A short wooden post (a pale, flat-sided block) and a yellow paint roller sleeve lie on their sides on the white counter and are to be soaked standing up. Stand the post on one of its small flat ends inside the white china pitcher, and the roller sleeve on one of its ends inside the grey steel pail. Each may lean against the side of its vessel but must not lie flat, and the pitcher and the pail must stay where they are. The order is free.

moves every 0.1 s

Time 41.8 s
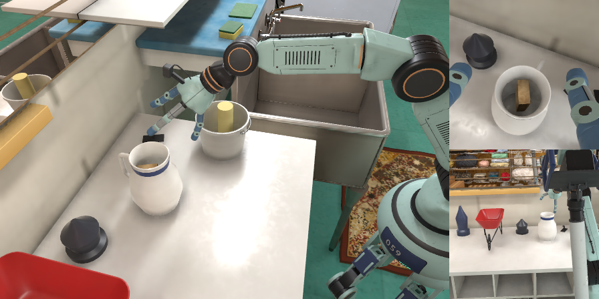C544 R460627409425567500526529592131t500430650i551531656m420546642e592585392

Rt500486496i520510491
Rt500495498
hold
hold
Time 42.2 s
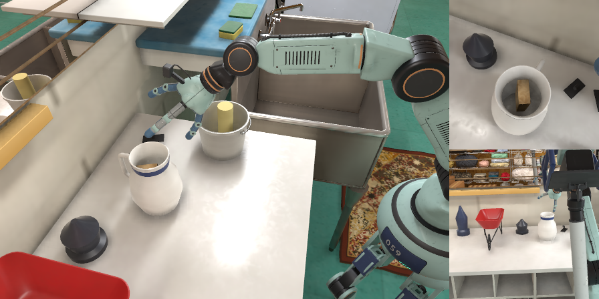C544 R460627409425567500526529592142t500418647i569540648m428541646e592585392

hold
hold
hold
hold
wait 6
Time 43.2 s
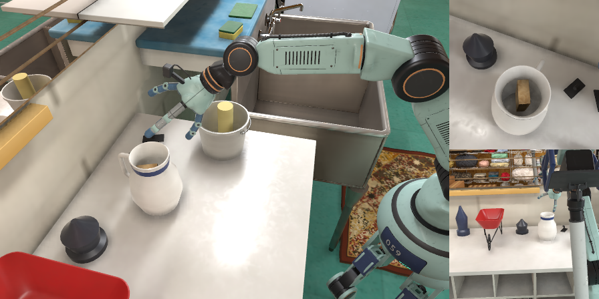C544 R460627409425567500526529592142t500417646i571541647m428541646e592585392

hold
hold
hold
hold
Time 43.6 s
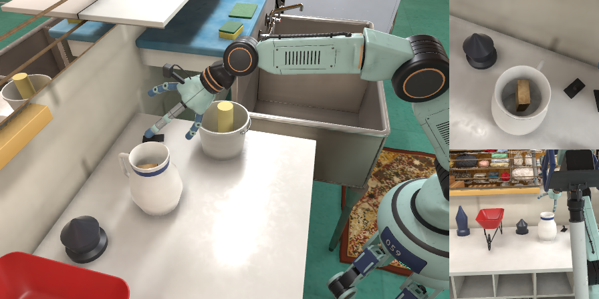C544 R460627409425567500526529592142t500417646i571541647m428541646e592585392

done
